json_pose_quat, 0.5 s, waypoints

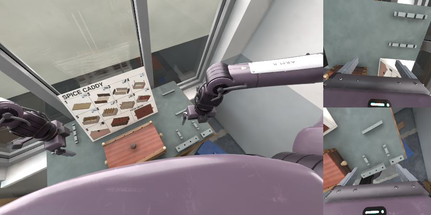R 348 -211 171, 2 1 -100, -3 -100 -1, 110. L 339 385 150, 0 0 -100, 94 33 0, 110. Base. Camera 122 -11 709, 52 -8 -85, -15 -99 0
{"right": {"position": [0.348, -0.211, 0.171], "rotation": [0.004, -1.000, 0.014, -0.011], "gripper": 0.110}, "left": {"position": [0.339, 0.385, 0.150], "rotation": [0.001, 0.577, 0.817, -0.001], "gripper": 0.110}, "base": [0.000, 0.000, 0.000]}

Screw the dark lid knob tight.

{"right": {"position": [0.350, -0.219, 0.172], "rotation": [0.001, -1.000, 0.015, -0.010]}, "left": {"position": [0.340, 0.386, 0.150]}}
